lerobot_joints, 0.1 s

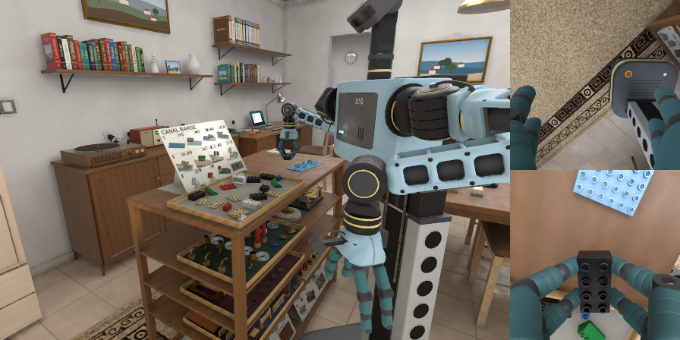R joints -55 29 79 120 -114 110 -2, 106 -582 100, 1 0 -100, -86 52 0, 21, tips 19 -19 131, 19 18 130, -19 18 130, -19 -19 130. L joints 74 100 -95 137 -103 74 -52, 283 342 59, 0 0 -100, 0 -100 0, 112, tips 19 66 131, 19 -66 131, -19 -66 131, -19 66 131. Torso joints 731. Base. Camera 544 734 421, -19 -94 -27, -98 20 -2
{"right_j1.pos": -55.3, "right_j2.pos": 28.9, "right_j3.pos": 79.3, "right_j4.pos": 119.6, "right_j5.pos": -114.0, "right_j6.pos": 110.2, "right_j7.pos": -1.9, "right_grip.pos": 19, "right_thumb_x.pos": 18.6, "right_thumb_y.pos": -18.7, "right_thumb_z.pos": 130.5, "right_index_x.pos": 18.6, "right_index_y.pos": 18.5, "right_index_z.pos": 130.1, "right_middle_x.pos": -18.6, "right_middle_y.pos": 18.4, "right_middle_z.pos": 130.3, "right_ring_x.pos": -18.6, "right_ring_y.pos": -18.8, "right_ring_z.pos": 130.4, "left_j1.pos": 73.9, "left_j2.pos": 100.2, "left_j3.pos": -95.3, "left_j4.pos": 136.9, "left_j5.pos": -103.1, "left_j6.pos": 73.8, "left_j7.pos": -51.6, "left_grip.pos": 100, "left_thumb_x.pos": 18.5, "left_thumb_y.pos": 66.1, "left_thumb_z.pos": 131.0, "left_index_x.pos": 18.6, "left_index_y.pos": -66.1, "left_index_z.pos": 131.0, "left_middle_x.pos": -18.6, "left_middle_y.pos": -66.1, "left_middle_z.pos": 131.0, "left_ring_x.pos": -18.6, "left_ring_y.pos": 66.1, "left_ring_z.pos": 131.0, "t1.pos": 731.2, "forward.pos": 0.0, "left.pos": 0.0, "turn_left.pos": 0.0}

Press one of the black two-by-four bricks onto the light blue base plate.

{"right_j1.pos": -56.5, "right_j2.pos": 26.1, "right_j3.pos": 83.5, "right_j4.pos": 111.2, "right_j5.pos": -116.3, "right_j6.pos": 107.9, "right_j7.pos": -6.3, "right_grip.pos": 5, "right_thumb_x.pos": 18.6, "right_thumb_y.pos": -14.4, "right_thumb_z.pos": 129.4, "right_index_x.pos": 18.6, "right_index_y.pos": 11.3, "right_index_z.pos": 128.0, "right_middle_x.pos": -18.6, "right_middle_y.pos": 11.1, "right_middle_z.pos": 128.2, "right_ring_x.pos": -18.6, "right_ring_y.pos": -11.6, "right_ring_z.pos": 128.3, "left_j1.pos": 73.9, "left_j2.pos": 100.2, "left_j3.pos": -95.2, "left_j4.pos": 136.9, "left_j5.pos": -103.1, "left_j6.pos": 73.8, "left_j7.pos": -51.5, "left_grip.pos": 100, "left_thumb_x.pos": 18.5, "left_thumb_y.pos": 66.1, "left_thumb_z.pos": 131.0, "left_index_x.pos": 18.6, "left_index_y.pos": -66.1, "left_index_z.pos": 131.0, "left_middle_x.pos": -18.6, "left_middle_y.pos": -66.1, "left_middle_z.pos": 131.0, "left_ring_x.pos": -18.6, "left_ring_y.pos": 66.2, "left_ring_z.pos": 131.0, "t1.pos": 731.0, "forward.pos": 0.0, "left.pos": 0.0, "turn_left.pos": 0.0}
